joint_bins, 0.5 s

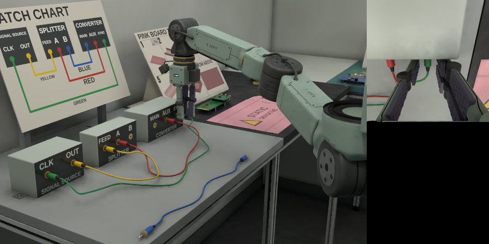R joints 63 103 -86 39 -85 103 -10, 727 -462 58, -1 0 -100, -22 -98 0, 28. Torso joints 570. Camera 233 886 489, 33 -89 -31, -94 -35 0

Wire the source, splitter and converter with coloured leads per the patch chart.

184 133 146 232 127 99 140 60 128
